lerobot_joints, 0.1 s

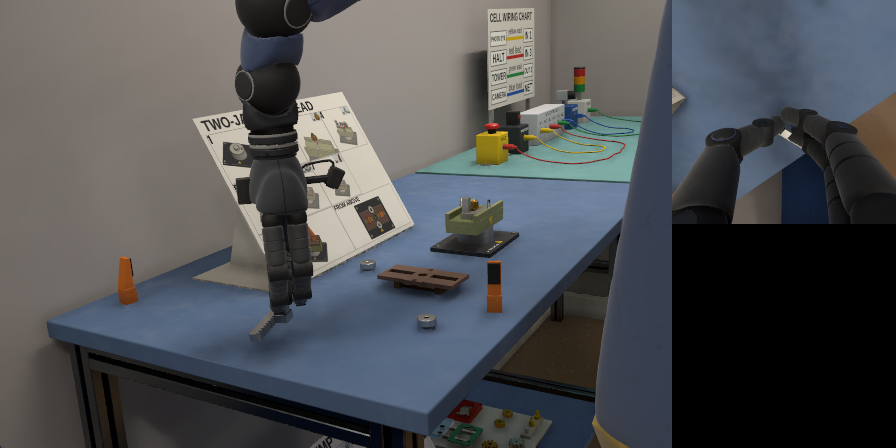R joints 112 2 -110 105 -66 16 32, 627 180 922, 0 0 -100, -94 33 0, 0, tips 0 -10 175, 15 4 175, -15 15 178. Torso joints 631. Camera -172 577 1233, 83 -50 -25, -53 -85 -7
{"j1.pos": 112.0, "j2.pos": 2.3, "j3.pos": -110.1, "j4.pos": 105.1, "j5.pos": -66.0, "j6.pos": 16.3, "j7.pos": 31.9, "grip.pos": 0, "thumb_x.pos": 0.0, "thumb_y.pos": -10.5, "thumb_z.pos": 175.2, "index_x.pos": 15.2, "index_y.pos": 4.5, "index_z.pos": 175.3, "middle_x.pos": -15.2, "middle_y.pos": 15.4, "middle_z.pos": 178.2, "t1.pos": 631.2}

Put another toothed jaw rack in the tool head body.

{"j1.pos": 112.7, "j2.pos": 2.4, "j3.pos": -110.4, "j4.pos": 105.3, "j5.pos": -65.6, "j6.pos": 16.9, "j7.pos": 32.0, "grip.pos": 0, "thumb_x.pos": 0.0, "thumb_y.pos": -2.5, "thumb_z.pos": 172.2, "index_x.pos": 15.2, "index_y.pos": 1.5, "index_z.pos": 174.3, "middle_x.pos": -15.2, "middle_y.pos": 2.4, "middle_z.pos": 173.2, "t1.pos": 632.5}
